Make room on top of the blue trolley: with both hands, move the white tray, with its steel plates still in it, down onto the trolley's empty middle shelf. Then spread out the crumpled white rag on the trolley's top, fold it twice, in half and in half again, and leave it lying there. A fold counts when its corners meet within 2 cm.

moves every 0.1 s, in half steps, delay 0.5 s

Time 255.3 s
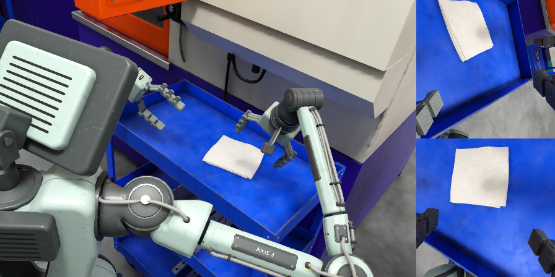C536 R543644444482587545577541451116e567635347 L486646474579555471543418462116e378650445

hold
hold
hold
hold
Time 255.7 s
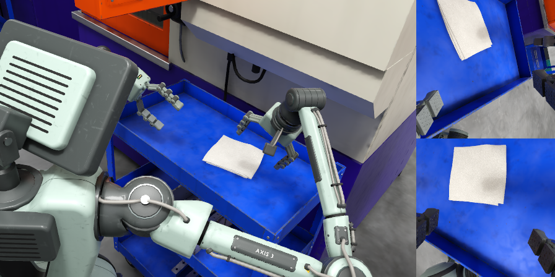C536 R544643444482588544577541451116e567636346 L486646473579554471542418462116e378651444

hold
hold
hold
hold
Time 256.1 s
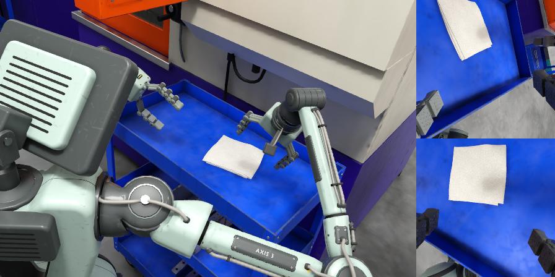C536 R544643444482588544577540451116e567636346 L486646473579554471542418462116e378651444

hold
hold
hold
hold
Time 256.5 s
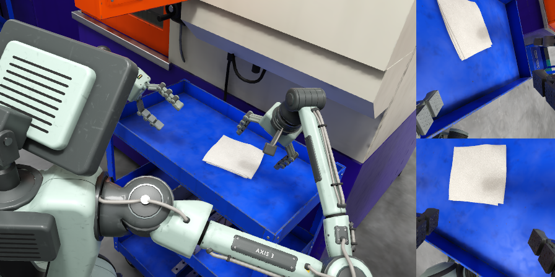C536 R544643444482588544577540451116e567636346 L486646473579554471542418462116e378651444

done
